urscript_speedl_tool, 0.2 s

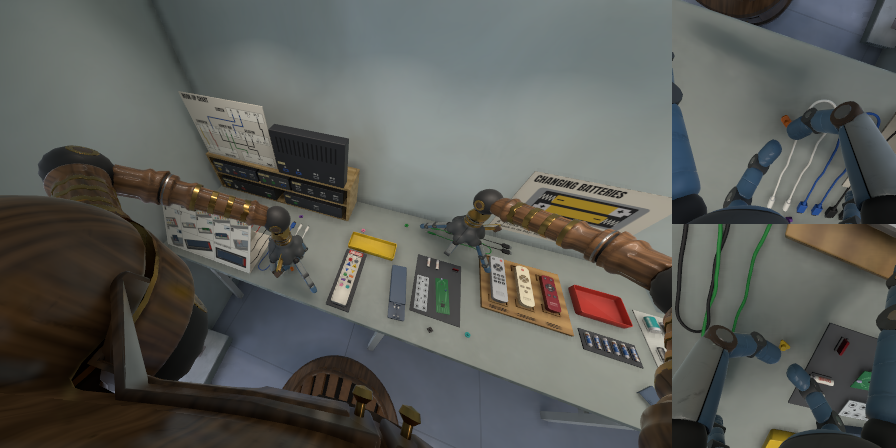R 482 799 498, -1 100 0, -72 0 -69, 17, tips 0 -19 163, 144 0 159, 0 18 163, -146 0 158. L -176 798 422, 0 100 0, -75 0 -66, 17, tips 0 18 163, 146 0 157, 0 -18 163, -145 0 158. Base. Head 20 52. Camera 839, 0 79 62, 100 0 0

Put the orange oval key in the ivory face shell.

speedl(in_tool([0.000, 0.000, 0.000, 0.00, 0.00, 0.00]), a=5) # right
rq_move(233) # right
set_thumb([0.000, 0.000, 0.000]) # right
set_index([0.000, 0.000, 0.000]) # right
set_middle([0.000, 0.000, 0.000]) # right
set_ring([0.000, 0.000, 0.000]) # right
speedl(in_tool([-0.013, 0.016, 0.014, 0.00, 0.00, 0.00]), a=5) # left
rq_move(232) # left
set_thumb([0.000, 0.000, 0.000]) # left
set_index([0.000, 0.000, 0.000]) # left
set_middle([0.000, 0.000, 0.000]) # left
set_ring([0.000, 0.000, 0.000]) # left
set_base([0.000, 0.000, 0.00])
set_head([0.00, 0.00])
